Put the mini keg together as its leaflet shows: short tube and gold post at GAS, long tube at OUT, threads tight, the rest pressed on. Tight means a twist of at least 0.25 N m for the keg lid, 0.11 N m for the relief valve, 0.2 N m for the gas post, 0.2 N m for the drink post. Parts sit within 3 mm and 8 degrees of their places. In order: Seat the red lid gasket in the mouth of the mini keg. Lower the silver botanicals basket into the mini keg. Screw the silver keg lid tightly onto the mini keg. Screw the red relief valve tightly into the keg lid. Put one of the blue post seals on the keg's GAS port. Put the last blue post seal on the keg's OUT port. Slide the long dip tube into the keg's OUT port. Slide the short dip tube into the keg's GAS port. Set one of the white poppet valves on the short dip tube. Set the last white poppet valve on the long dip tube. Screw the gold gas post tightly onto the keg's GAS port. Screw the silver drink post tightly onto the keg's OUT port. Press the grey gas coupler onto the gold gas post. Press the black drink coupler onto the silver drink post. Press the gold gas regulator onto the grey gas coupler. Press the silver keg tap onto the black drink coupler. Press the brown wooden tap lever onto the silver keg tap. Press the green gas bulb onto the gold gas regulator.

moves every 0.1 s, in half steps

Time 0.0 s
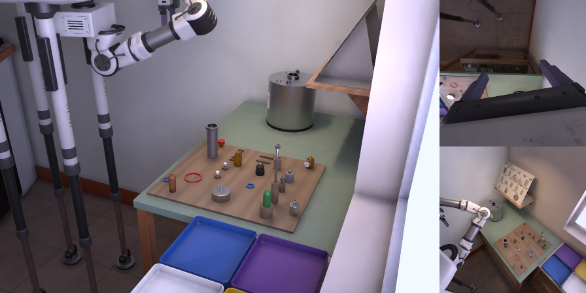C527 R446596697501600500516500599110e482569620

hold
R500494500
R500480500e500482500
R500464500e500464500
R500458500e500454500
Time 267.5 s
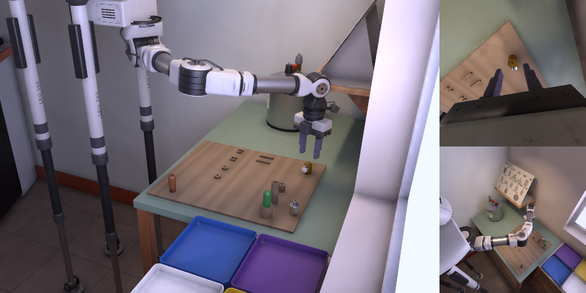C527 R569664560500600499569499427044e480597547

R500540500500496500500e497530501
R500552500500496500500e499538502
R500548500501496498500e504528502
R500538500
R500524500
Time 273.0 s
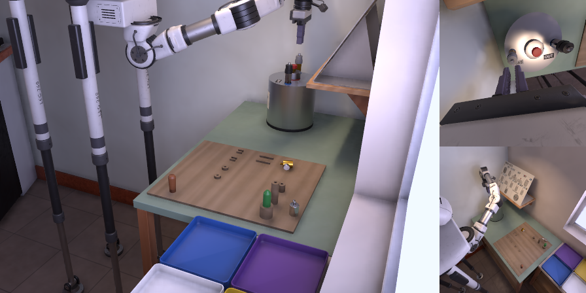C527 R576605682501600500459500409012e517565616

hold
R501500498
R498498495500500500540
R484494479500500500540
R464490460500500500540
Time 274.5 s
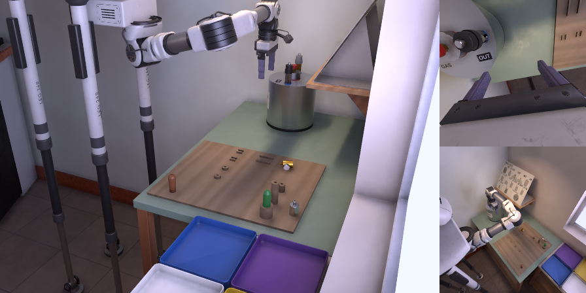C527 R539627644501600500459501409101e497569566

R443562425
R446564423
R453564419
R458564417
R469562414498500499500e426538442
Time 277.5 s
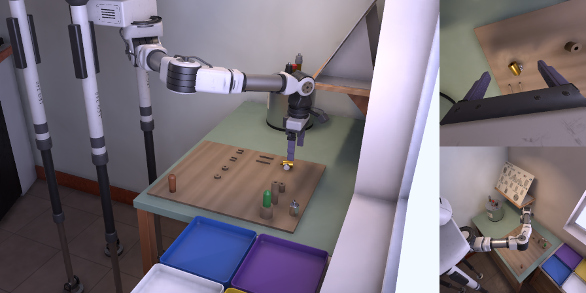C527 R559665566501600500459500409101e473594542

R496500498488490474500e459502480
R495500497487488467500
R495500497488488465500
R496500500488490465500
R496500500490490466500
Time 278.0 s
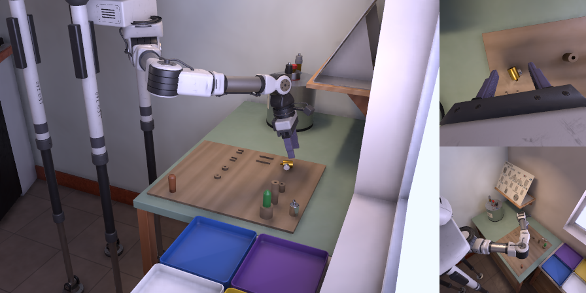C527 R558666566527596490467499406064e460594537

R496500500490488466500
R496500500491488464500
R495500502491490464500
R495502502492490465500
R495502502492488465500
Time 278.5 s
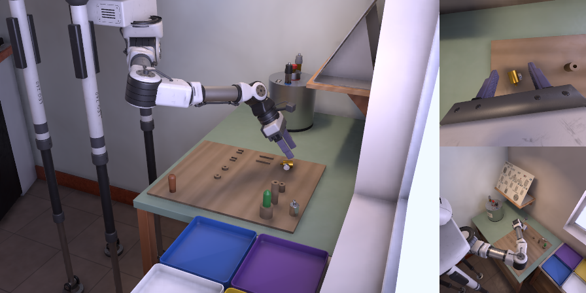C527 R557666567558580486477500403064e446600534

R493504501492488465500
R492504503495490464500
R494506504495490464500
R495512502496490471500
R495518502497492479500
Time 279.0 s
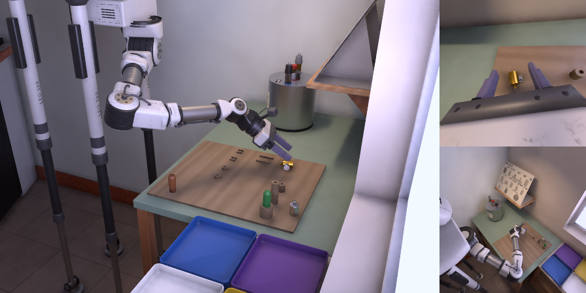C527 R555667567579560489487500401064e429617535

hold
R499506502
hold
hold
hold
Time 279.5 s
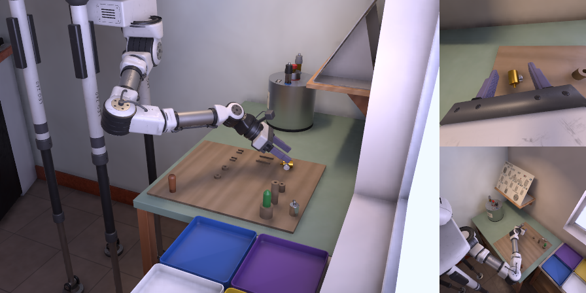C527 R555669568581557490488500401064e426621537

hold
hold
R499500497
hold
hold
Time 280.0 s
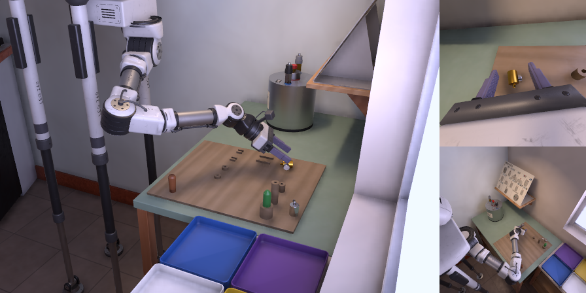C527 R555669567581557490487500401064e426621537

hold
R499510502e502504501
R498522504500502500500e500516504
R498534504
R499538502500502500500e492548516
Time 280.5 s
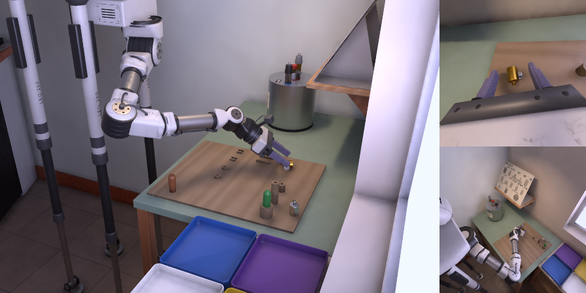C527 R554672568581557489487500401064e426624537

R500536500e489552519
R499528502e489544517
R498516499e493522510
Re498508504
R500500500
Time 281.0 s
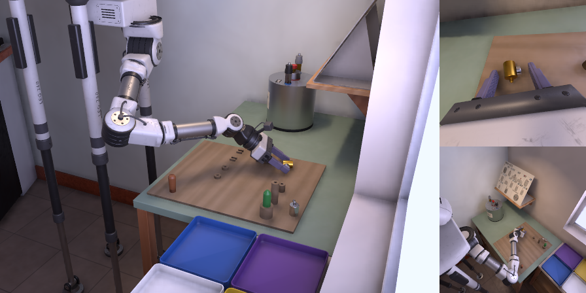C527 R554678568581557489486500401064e424632541

R499500502500500500494
hold
R500500500
hold
R500500500500500500494
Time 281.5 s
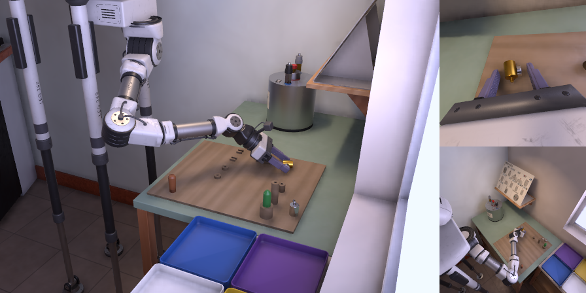C527 R554678568581557489486500401058e424632541

R500500500
R500500500500500500494
hold
R500500500500500500494
hold
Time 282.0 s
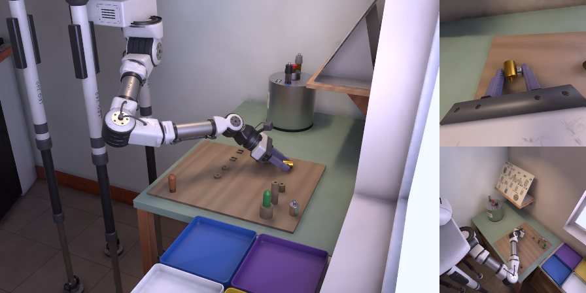C527 R554678568581557489486500401040e424632541

R500500500500500500494
hold
R500500500500500500494
hold
hold
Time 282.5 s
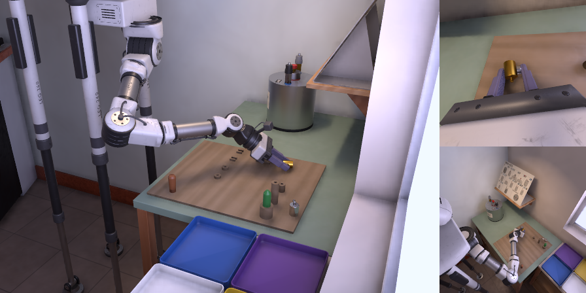C527 R554678568581557489486500401034e424632541

hold
R501486498499500502504
R497472496501500507500
R490462493502500519500
R483462489504500529500e536390467
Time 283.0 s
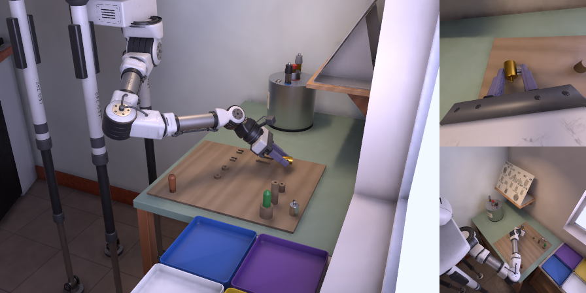C527 R553673567576564489486500401033e426625538

R479468488505500536500
R479478488505500540500
R479484488505500540500
R477490489505500540500
R475492488506500538500
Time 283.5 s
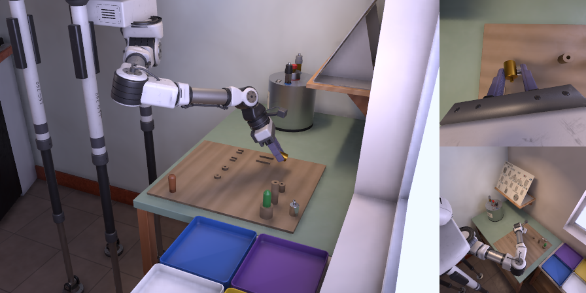C527 R547669564550586493486500401033e437598533

R477494489506500538500e538436505
R477494489506500538500e539448508
R477494489503500539500
R475496488505500540500
R475496488505500540500
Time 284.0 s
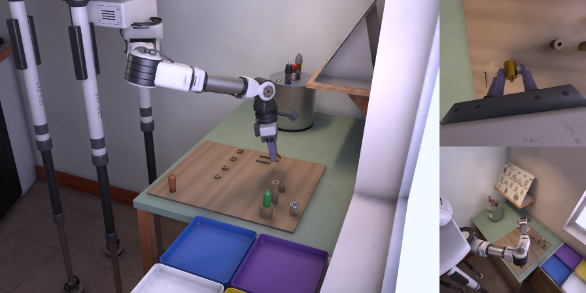C527 R541667561517598497486500401033e447586535

R474496490506500538500
R476496490504500538500
R475496488504500538500
R475496488505500540500
R475498488505500540500
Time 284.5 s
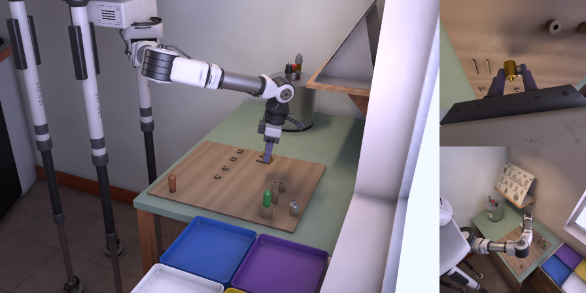C527 R534666558483599503486500401033e458584538

R477500489503500539500
R477502489504500538500
R475504488506500538500
R475512488506498538500
R478518490504498538500
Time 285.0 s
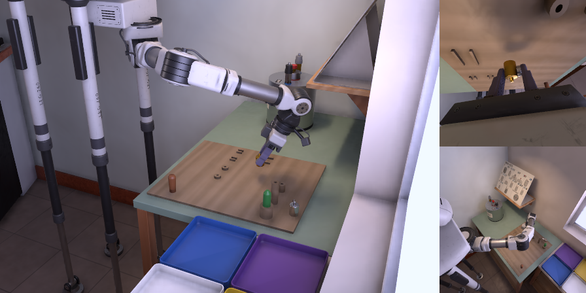C527 R528668555451587507486501401033e470588542

R485524495501500525500
R491524496500500513500
R495516497
R501506498499500502500
hold
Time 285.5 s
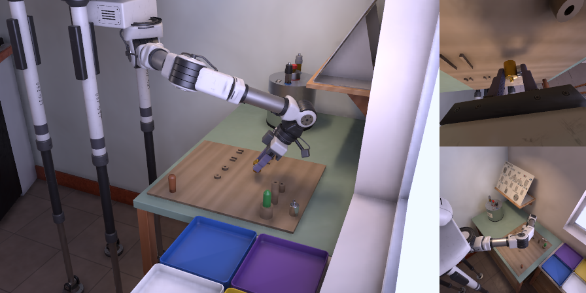C527 R526672554443582508486500401033e475592544

R500500500
hold
R500508500
R501520498501500498500
R501526498
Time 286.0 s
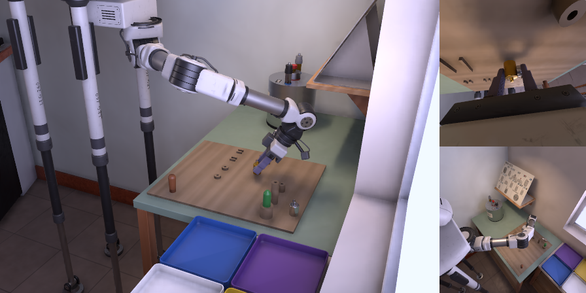C527 R527675554444582508486500401033e476593544

R500524500
R500514500
R500504500498500499500
hold
hold
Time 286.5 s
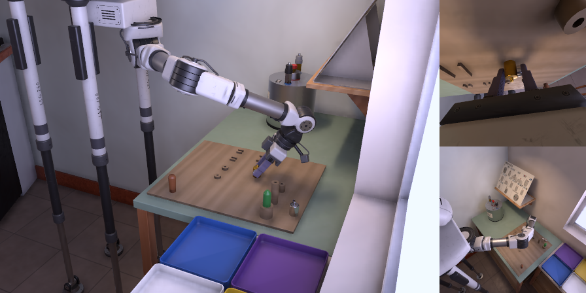C527 R526677554444583507486500401033e476595544

R500502500500500500514
R500502500500500500505
hold
hold
hold
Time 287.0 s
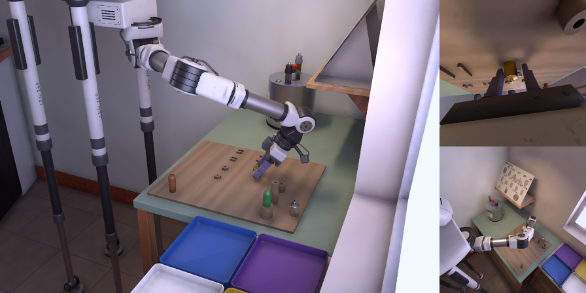C527 R526677554444582508486500401038e476595544

hold
hold
hold
R507488499501500498509
R517474497
R526456497500500491500
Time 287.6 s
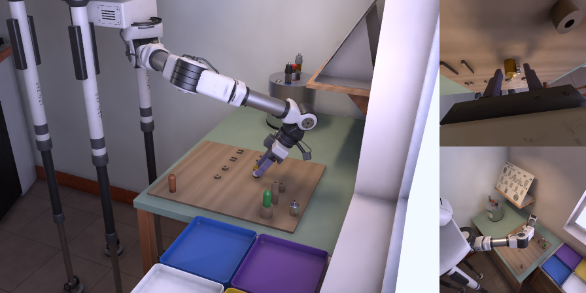C527 R528675553445583508486500401045e476594544

R529446496497500483500
R523444498497500474500
R514452498495500469500
R504464500495500464500
R497474501495500464500
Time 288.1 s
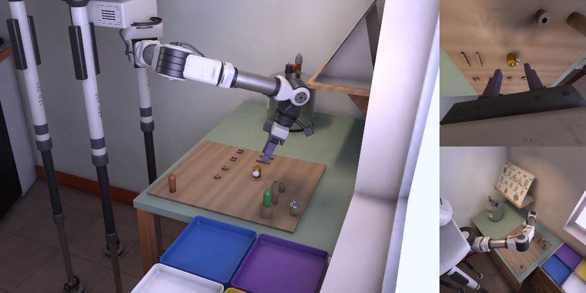C527 R533662553468595504486499401047e467584541

R488482501497500465500
R485488504497500465500
R479500506497502465500
R479510506496500467500
R485518504498500477500
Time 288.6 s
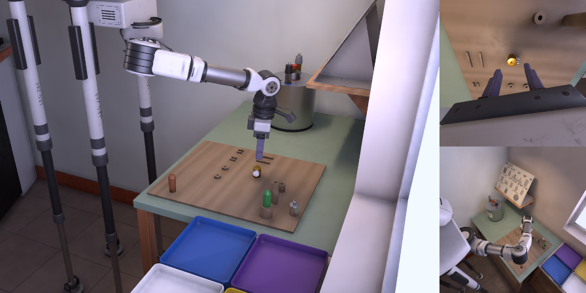C527 R528661554497600500486499401047e446579536

R492522503500500487500
hold
R499506502
hold
hold
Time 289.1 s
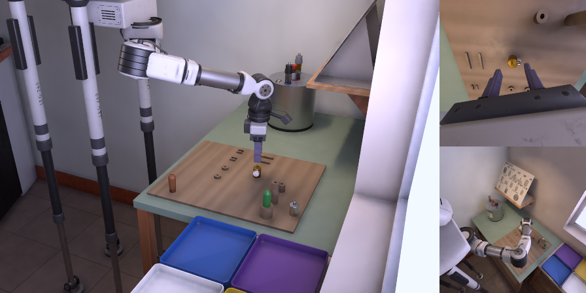C527 R528664555501600500486500401047e443580535

R501498498500468500500
R501494498500434500500
R500494500500416500500
R499496502500414500497
R499500502500412500507
